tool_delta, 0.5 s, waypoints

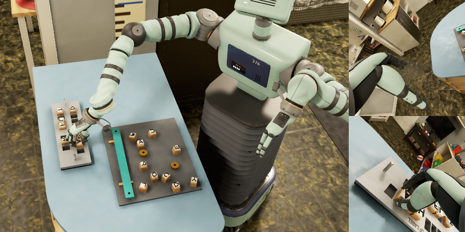R -257 1269 1054, 0 100 0, -96 0 -29, 21, tips 13 23 104, 18 56 105, 3 56 105. L 353 973 841, 0 100 0, 63 0 78, 81, tips 13 10 103, 18 -89 104, 3 -90 105. Base. Camera 1308, 5 72 69, 100 -8 0

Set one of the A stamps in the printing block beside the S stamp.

R500500503500500500485t502520493i499488496m500492497 L500500500500500500500 B500500500
